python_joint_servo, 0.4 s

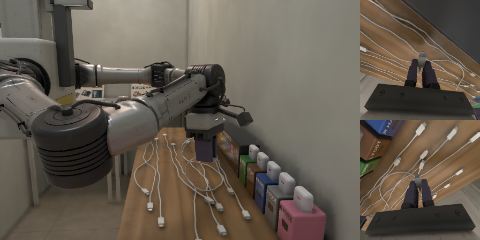R joints 73 55 -64 108 81 -104 84, 504 -307 116, 5 -4 -100, -56 -83 1, 12. L joints 89 12 -90 84 -91 90 -86, 546 -15 96, 0 0 -100, 39 -92 0, 15. Torso joints 273. Base. Camera 392 -934 333, 8 98 -21, 100 -8 1
right.servo_j([1.266, 0.959, -1.114, 1.893, 1.407, -1.817, 1.464])
right.gripper.move(0.012)
left.servo_j([1.562, 0.213, -1.563, 1.458, -1.581, 1.579, -1.495])
left.gripper.move(0.015)
torso.move(0.273)
base.move(0.000, 0.000, 0.000)

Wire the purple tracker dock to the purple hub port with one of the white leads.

right.servo_j([1.329, 0.902, -1.179, 1.966, 1.454, -1.799, 1.329])
right.gripper.move(0.000)
left.servo_j([1.554, 0.091, -1.570, 1.331, -1.587, 1.571, -1.787])
left.gripper.move(0.000)
